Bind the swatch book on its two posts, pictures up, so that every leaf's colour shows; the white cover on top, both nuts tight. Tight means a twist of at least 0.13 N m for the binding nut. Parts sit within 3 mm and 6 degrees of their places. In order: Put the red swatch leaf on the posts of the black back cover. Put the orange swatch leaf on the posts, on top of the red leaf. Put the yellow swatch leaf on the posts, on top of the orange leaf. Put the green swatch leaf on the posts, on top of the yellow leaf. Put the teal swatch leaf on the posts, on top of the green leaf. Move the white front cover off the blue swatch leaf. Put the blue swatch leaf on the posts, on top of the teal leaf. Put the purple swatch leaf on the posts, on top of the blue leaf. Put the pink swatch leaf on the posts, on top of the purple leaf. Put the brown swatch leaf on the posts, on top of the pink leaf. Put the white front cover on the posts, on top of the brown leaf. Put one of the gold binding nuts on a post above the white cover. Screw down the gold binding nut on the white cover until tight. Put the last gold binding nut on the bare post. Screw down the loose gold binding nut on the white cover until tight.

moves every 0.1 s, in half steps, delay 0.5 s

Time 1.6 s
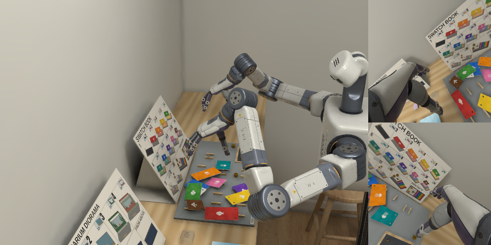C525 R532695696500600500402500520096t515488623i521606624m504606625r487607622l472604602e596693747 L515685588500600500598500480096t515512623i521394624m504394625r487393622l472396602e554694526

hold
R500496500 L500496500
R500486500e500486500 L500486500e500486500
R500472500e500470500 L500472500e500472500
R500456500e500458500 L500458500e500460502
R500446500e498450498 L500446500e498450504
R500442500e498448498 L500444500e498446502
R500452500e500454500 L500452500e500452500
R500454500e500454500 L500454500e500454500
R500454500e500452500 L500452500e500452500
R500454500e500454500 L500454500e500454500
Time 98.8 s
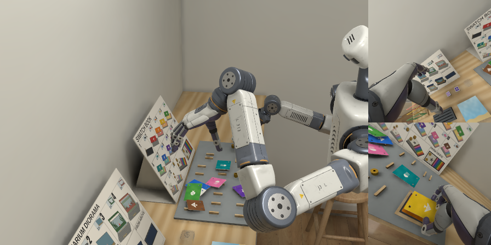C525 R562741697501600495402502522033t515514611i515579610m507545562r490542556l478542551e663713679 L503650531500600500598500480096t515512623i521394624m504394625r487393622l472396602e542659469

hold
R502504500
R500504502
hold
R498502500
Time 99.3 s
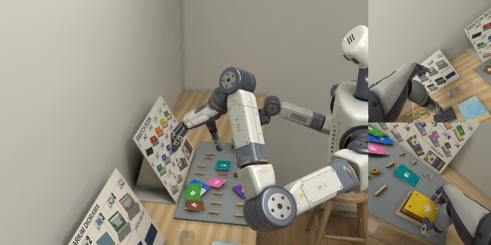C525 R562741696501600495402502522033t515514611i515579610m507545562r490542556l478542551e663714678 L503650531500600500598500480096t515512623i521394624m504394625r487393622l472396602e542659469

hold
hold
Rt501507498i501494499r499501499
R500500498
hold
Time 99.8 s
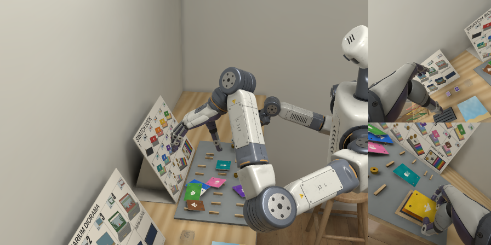C525 R562742697501600495402502522033t515514611i515579610m507545562r490542556l478542551e663714678 L503650531500600500598500480096t515512623i521394624m504394625r487393622l472396602e542659469

R500498498504500498500
R500494498508500499500
R500490498514502497500
R502490498516502498500
R500492498514500497500
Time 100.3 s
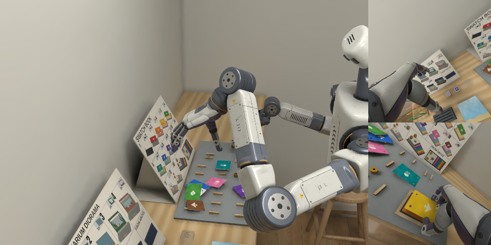C525 R562742696501600495402502522033t515514610i515579610m507545562r490543556l478542551e663714678 L503650531500600500598500480096t515512623i521394624m504394625r487393622l472396602e542659469

R500496500510500497500
hold
R500502500
R500504500
hold
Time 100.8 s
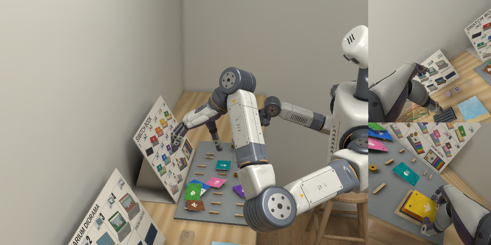C525 R562741697503600504403502523033t516514610i516579611m507545562r490543556l478542551e663713679 L503650531500600500598500480096t515512623i521394624m504394625r487393622l472396602e542659469

R500504500
R500504500
R500504500
hold
R502504500
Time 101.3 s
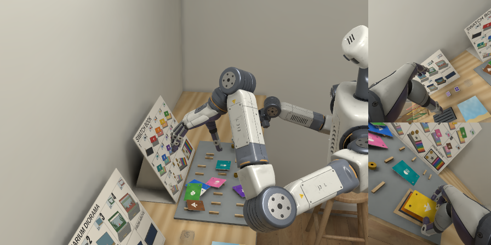C525 R562741697504600508403502523033t516514610i516579611m507545562r490543556l478542551e663713679 L503650531500600500598500480096t515512623i521394624m504394625r487393622l472396602e542659469

hold
R500504502
R498504502
hold
R500502500
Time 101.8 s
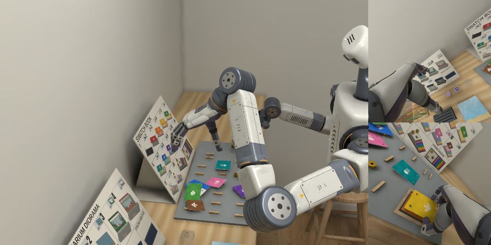C525 R563742697504600508403502523033t516514610i516579611m507545562r490543556l478542551e663713679 L503650531500600500598500480096t515512623i521394624m504394625r487393622l472396602e542659469

hold
hold
R500508500
R500516500498500500500
R500522502496500500500
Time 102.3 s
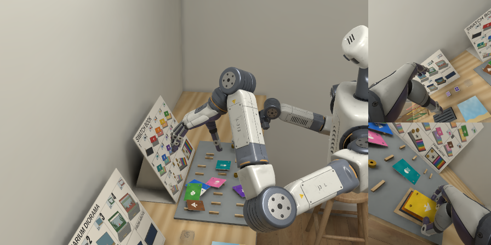C525 R562743697504600508403502523033t516514610i516579611m507545562r490543556l478542551e663714678 L503650531500600500598500480096t515512623i521394624m504394625r487393622l472396602e542659469

R500522502496500502500
R500518500496500502500
R502512500t500505500i500495499
Rt500502500i500498500
Rt500499502i500501502
